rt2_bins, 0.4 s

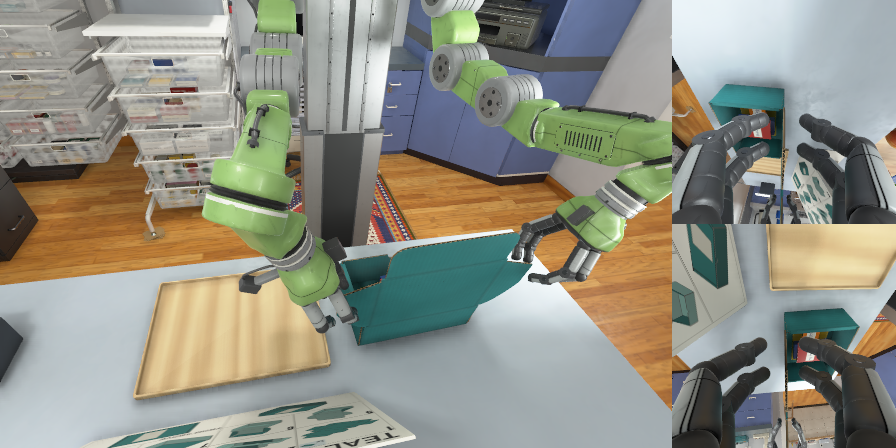R 647 -153 1068, -11 41 -91, -99 -8 9, 33, tips 19 -25 146, 18 24 146, -18 25 146, -18 -24 146. L 620 207 1067, -5 -43 -90, 99 8 -9, 31, tips 18 23 146, 18 -24 146, -18 -24 146, -18 23 146. Base. Camera 955 -227 1500, -74 16 -65, 17 98 5

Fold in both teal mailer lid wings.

0 124 149 119 128 131 128 216 128 134 129 128 123 129 128 123 129 128 133 129 128 110 121 127 130 128 217 128 123 128 128 133 129 128 133 129 128 124 129 128 128 128
